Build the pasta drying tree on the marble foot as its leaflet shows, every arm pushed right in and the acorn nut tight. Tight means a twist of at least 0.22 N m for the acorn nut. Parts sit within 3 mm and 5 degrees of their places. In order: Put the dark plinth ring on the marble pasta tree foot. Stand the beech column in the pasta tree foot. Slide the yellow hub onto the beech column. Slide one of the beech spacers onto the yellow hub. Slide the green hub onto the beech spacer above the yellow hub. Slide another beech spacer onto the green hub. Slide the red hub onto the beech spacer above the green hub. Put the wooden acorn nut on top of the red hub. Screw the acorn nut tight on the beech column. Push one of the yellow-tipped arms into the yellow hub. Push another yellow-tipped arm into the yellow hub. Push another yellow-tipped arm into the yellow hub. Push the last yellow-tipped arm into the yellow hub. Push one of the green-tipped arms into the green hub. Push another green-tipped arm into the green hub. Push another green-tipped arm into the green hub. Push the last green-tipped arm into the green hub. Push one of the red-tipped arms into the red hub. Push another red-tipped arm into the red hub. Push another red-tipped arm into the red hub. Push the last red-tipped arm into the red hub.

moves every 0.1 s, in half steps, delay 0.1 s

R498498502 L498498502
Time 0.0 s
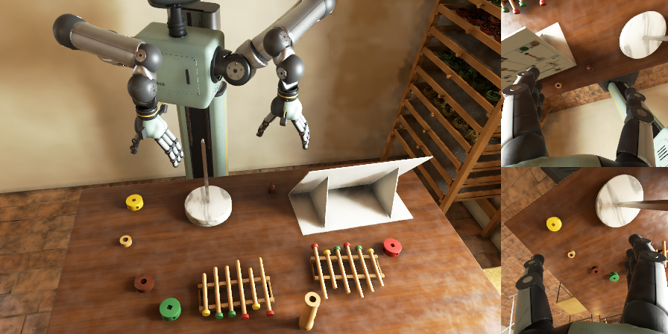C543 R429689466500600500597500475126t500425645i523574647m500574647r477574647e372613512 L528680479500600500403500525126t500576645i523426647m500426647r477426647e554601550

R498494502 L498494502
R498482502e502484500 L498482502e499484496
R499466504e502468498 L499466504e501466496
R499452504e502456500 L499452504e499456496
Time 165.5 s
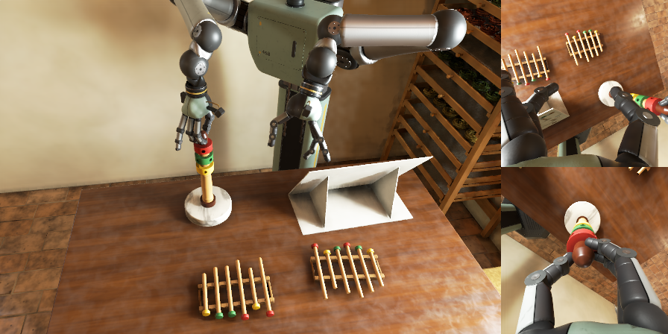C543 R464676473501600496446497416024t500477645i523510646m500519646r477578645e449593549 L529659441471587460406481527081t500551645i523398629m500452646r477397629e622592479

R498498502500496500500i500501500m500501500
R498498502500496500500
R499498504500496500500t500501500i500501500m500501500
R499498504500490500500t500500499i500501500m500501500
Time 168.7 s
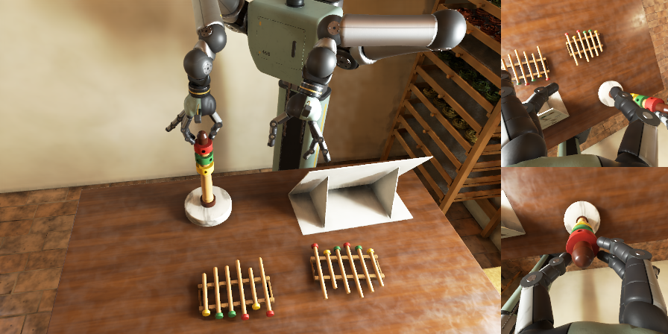C543 R465675474498600498403497475039t500470645i523527647m500527647r477601631e462579553 L529659441471587460406481527081t500551645i523398629m500452646r477397629e622592479

R498498502498470500500
R499498504498490500500
R499498504
hold
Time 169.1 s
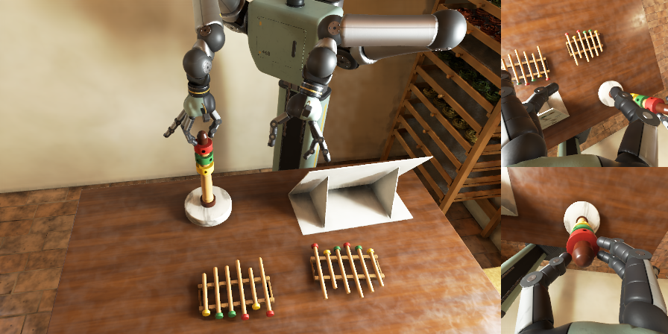C543 R465675474498600497408497462039t500470645i523527647m500527647r477601631e462578554 L529659441471587460406481527081t500551645i523398629m500452646r477397629e622592479

hold
R499498504500502500500t500503500i500497500m500496500r500502498
R499498504500504500500t500505500i500495500m500495500
Rm500495500
R499498504500504500500t500505500i500495500m500495500
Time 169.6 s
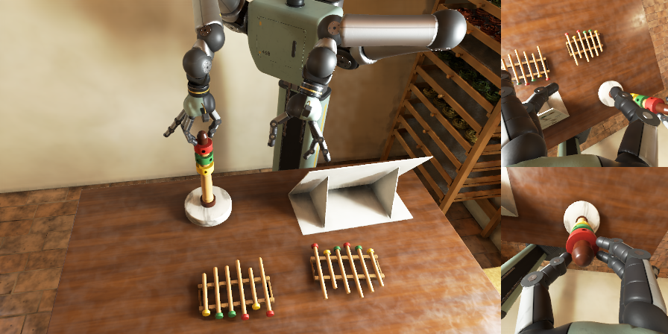C543 R465675474498600497407497463033t500473645i523524647m500524647r477600631e462578554 L529659441471587460406481527081t500551645i523398629m500452646r477397629e622592479

Rt500499500i500495500m500495500
R500498502500504498500t500499500i500495500m500495500
R500500502500504498500i500495500m500498500
R501500504500504500500i500495500m500500499
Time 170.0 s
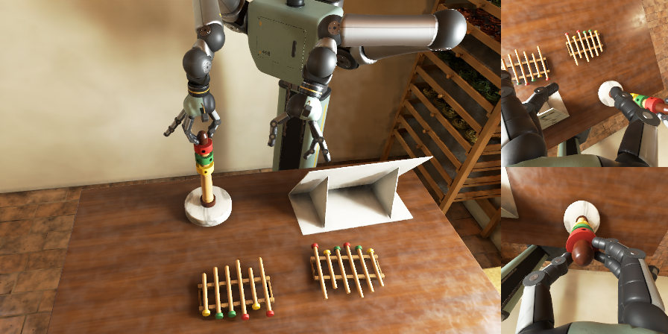C543 R465675474498600497406497466029t500473645i523519647m500520647r477600631e462579553 L529659441471587460406481527081t500551645i523398629m500452646r477397629e622592479

R501498504500504500500i500495500
R501498504500504500500i500495500
Ri500495500
R499498504500504500500t500501500i500499500
